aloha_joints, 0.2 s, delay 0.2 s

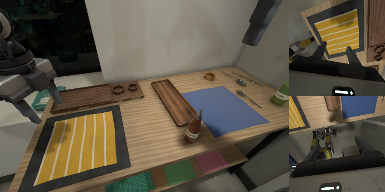R joints 8 125 33 111 -40 108 -142, 262 -306 1184, 0 0 -100, 0 -100 0, 110. L joints 110 39 -98 102 -74 91 -60, 432 148 991, 0 0 -100, 84 -54 0, 64. Torso joints 355. Base. Camera 121 -27 1237, 73 -24 -64, -31 -95 0
[1.913, 0.681, -1.710, 1.781, -1.296, 1.591, -1.055, 0.58, 0.134, 2.175, 0.575, 1.936, -0.701, 1.893, -2.481, 1.00, 0.355, 0.000, 0.000, 0.000]

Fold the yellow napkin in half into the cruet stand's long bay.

[1.879, 0.765, -1.791, 1.799, -1.357, 1.516, -0.892, 0.49, 0.135, 2.174, 0.574, 1.938, -0.702, 1.892, -2.480, 1.00, 0.355, 0.000, 0.000, 0.000]
